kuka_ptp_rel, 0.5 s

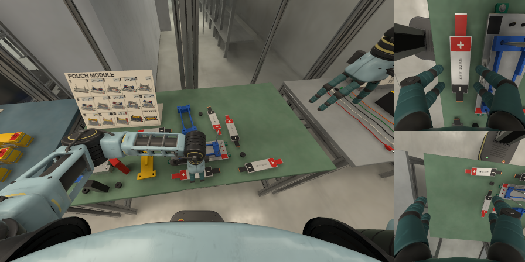R joints 90 73 -65 90 -90 115 92, 449 -440 340, 0 0 -100, -25 97 0, 112, tips 19 -66 131, 19 66 131, -19 66 131, -19 -66 131. L joints 60 21 -90 113 -120 91 99, 318 4 56, 0 0 -100, 99 13 0, 57, tips 19 36 131, 19 -36 131, -19 -36 131, -19 36 131. Torso joints 781. Base. Head 0 54. Camera 126 -2 621, 58 0 -81, 0 -100 0

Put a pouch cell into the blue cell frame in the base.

L: PTP_REL {A1 -2.61, A2 -0.84, A3 -2.64, A4 -4.32, A5 -3.46, A6 -3.93, A7 -1.51}
L: GRIP(56.5)
